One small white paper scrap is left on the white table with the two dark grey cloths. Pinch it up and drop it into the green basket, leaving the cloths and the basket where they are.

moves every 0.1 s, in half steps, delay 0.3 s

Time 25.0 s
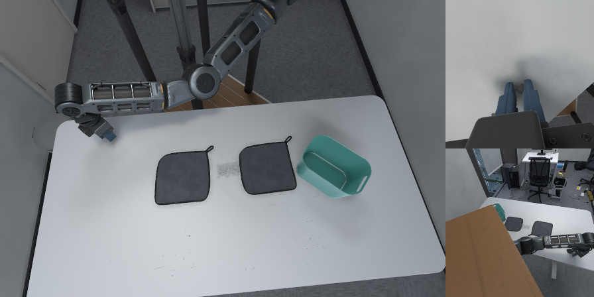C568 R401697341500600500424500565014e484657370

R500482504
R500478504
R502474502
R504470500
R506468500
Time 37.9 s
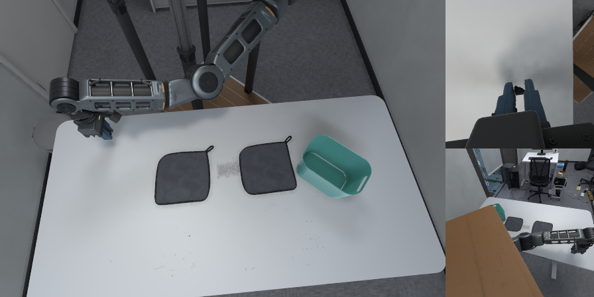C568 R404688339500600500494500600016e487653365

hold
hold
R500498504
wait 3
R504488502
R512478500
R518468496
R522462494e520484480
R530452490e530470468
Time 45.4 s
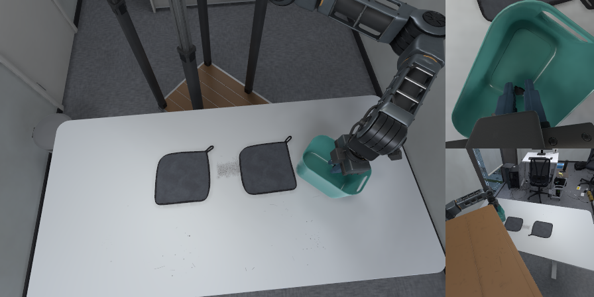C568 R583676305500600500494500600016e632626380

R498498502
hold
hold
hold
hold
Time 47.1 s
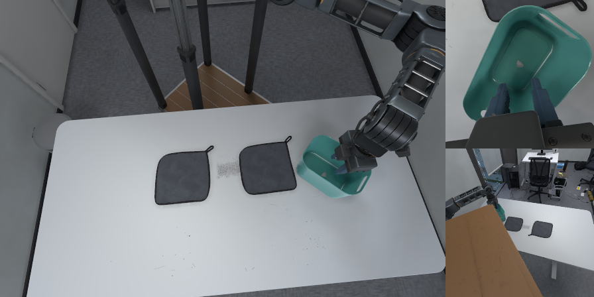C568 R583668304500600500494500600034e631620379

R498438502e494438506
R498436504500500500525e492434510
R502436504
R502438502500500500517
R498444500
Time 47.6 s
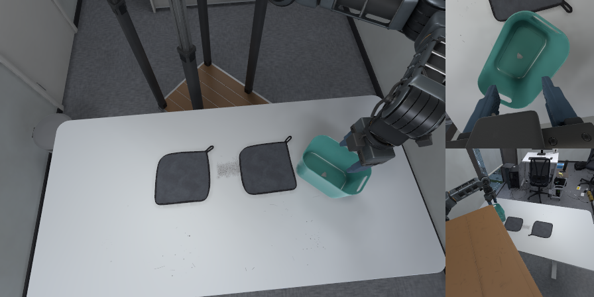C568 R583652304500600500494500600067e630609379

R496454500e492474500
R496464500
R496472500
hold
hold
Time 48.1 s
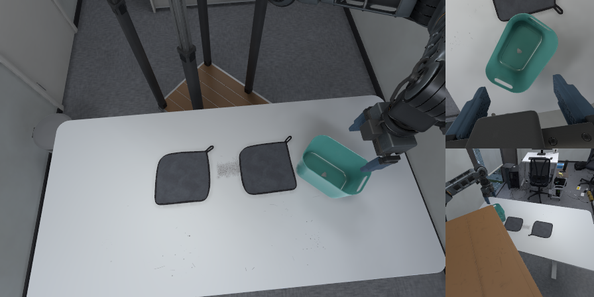C568 R584637304500600500494500600093e627599380

hold
R498496502
hold
hold
hold
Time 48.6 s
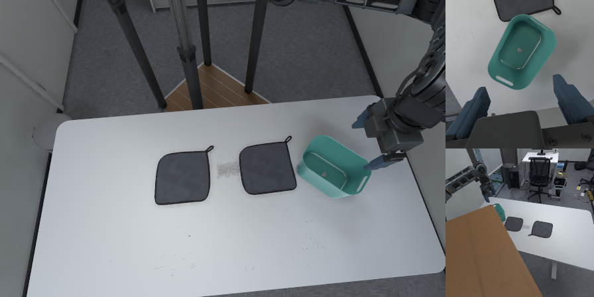C568 R583634304500600500494500600093e626597380

hold
hold
hold
hold
hold
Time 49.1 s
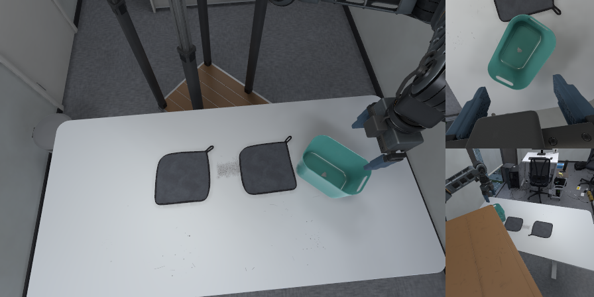C568 R583634304500600500494500600093e626597380

done
